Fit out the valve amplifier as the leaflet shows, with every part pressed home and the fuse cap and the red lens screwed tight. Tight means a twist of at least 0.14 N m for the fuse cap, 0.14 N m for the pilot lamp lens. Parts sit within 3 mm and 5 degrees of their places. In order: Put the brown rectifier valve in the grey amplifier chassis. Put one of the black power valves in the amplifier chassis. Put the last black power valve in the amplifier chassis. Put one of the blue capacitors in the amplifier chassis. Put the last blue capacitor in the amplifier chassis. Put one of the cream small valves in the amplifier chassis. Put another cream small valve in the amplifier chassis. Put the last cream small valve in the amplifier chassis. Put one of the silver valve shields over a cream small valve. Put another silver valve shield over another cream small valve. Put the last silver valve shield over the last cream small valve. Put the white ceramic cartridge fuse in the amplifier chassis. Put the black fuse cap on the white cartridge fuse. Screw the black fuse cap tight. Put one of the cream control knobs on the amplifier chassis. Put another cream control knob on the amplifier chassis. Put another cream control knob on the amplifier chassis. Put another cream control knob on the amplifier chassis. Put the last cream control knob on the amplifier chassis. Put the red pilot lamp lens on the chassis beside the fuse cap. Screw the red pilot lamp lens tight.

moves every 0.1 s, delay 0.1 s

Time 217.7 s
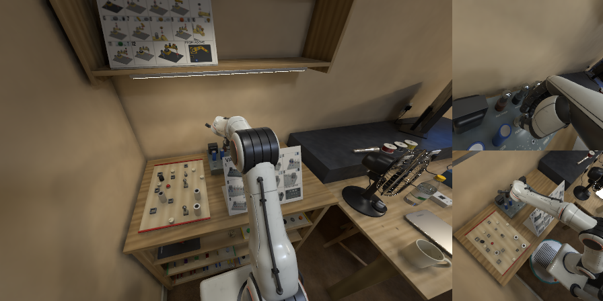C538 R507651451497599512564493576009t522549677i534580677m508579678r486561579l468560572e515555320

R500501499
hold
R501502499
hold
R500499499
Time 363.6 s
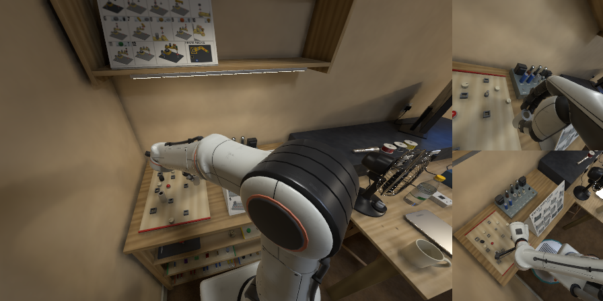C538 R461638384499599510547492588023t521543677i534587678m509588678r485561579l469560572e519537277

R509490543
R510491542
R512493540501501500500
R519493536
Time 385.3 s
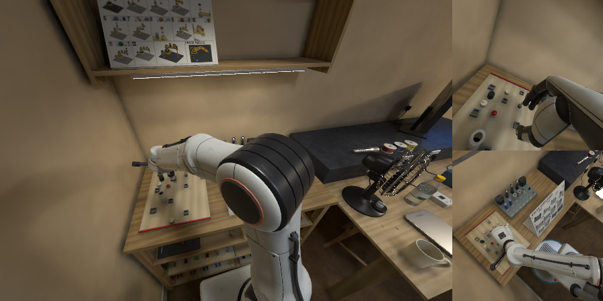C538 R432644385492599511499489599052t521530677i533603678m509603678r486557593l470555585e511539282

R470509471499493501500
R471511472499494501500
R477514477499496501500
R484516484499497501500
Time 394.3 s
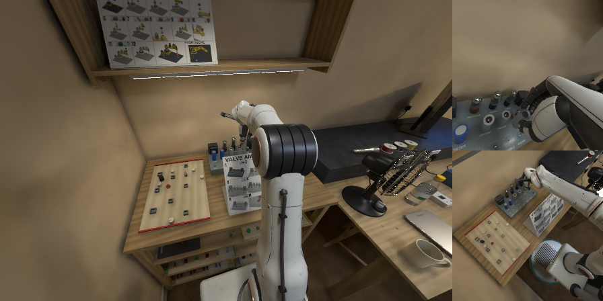C538 R528628448497599512551491585023t522543676i534589678m509586678r486561580l469560572e523545307

R519507525
R510509519
R502508513
R498504506
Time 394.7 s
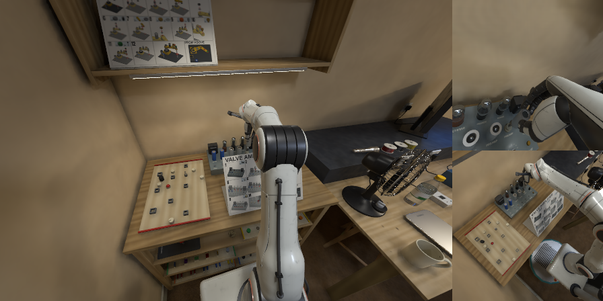C538 R535632457497599512551491585023t522543676i534589678m509586678r486561580l469560572e526551317

hold
R499499499
R499499499501500500500
hold
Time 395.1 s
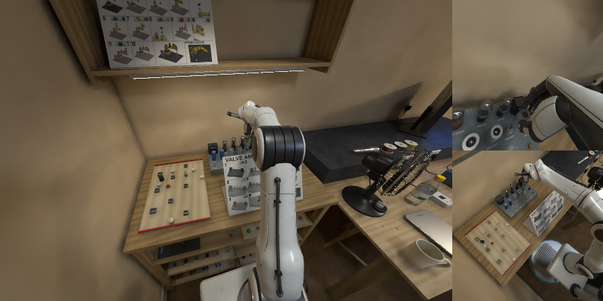C538 R534633459497599513551490585023t522543676i534589678m509586678r486561580l469560572e525552318

R500499499t504531489i496484494r500501499
hold
hold
hold
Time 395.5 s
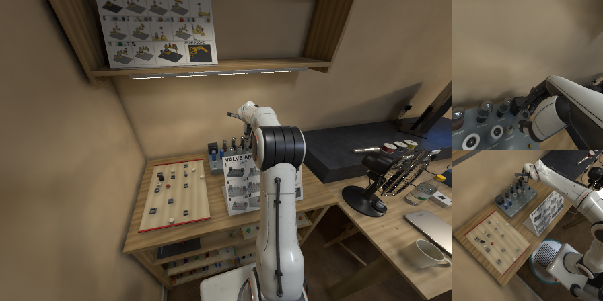C538 R534633459497599513551490585023t522543676i533589678m508586678r486561579l469560572e525552318

hold
R499499499
hold
hold
hold
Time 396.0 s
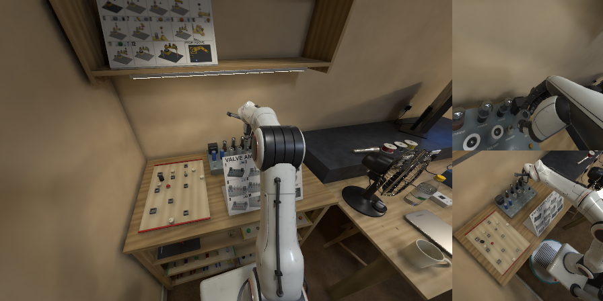C538 R534633459497599513551490585023t523543676i533589678m508586678r486561579l469560572e525552318

R500500498
R500502498499500500500
R500504498
R500504499499500501500
R500505499
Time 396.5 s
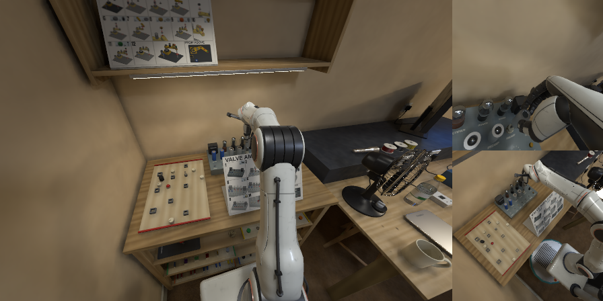C538 R534635459497599512551491585023t523543676i533589678m508586678r486561579l469560572e525552318

R501504499500500500500
R500505499t502532489i498484495
R500504499
R500505499
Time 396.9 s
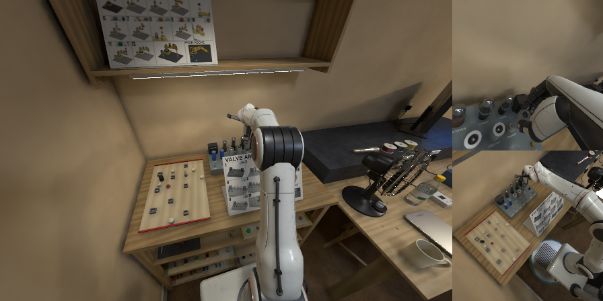C538 R534637459497599512551491585023t523543676i533589678m508586678r486561579l469560572e525553319

R500504498
R500504498
R500504499
R500505499
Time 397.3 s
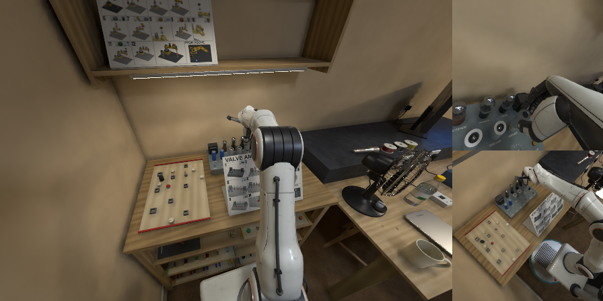C538 R534639458497599512551491585023t522543676i534589678m508586678r486561579l469560572e525553319

R500505499
R500504499
R500504499
R500504499
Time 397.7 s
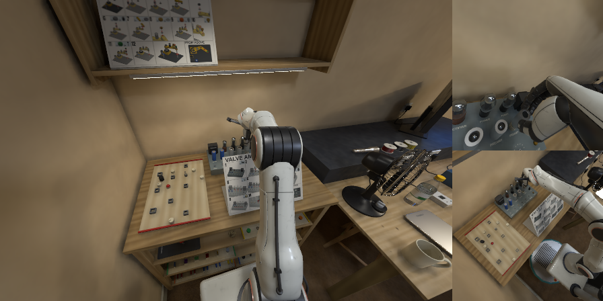C538 R534642458497599512551491585023t522543676i534589678m508586678r486561579l469560572e525553320

R500504499
R500505499
R500505499
R500505499
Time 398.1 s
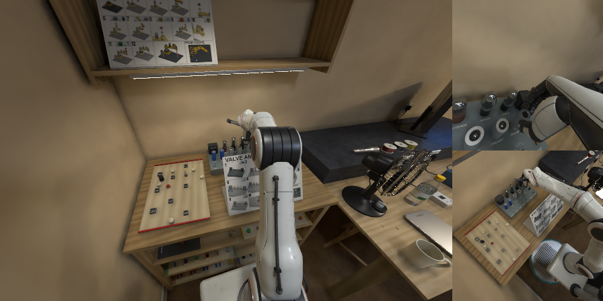C538 R534644459497599512551491585023t522543676i534589678m508586678r486561579l469560572e525554321

R500504499
R501504499t501531489m500486493
R501504499
R500504499
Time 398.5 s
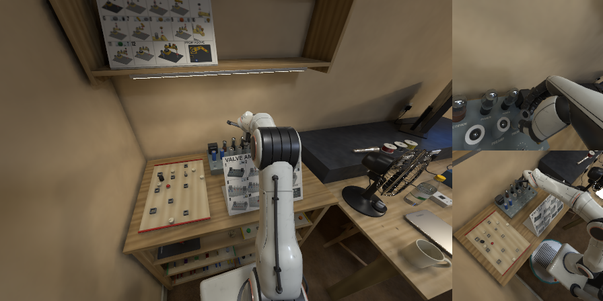C538 R534646459497599512551491585023t522543676i534589678m509586678r486561579l469560572e525554321

hold
hold
hold
hold
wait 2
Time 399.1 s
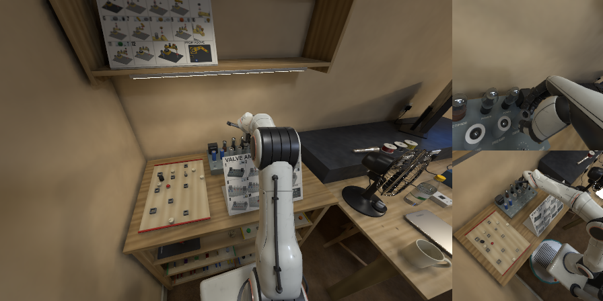C538 R534647459497599512551491585023t522543676i534589678m509586678r486561579l469560572e525555322

R501500499
hold
R501501498
R500501498
R500501499
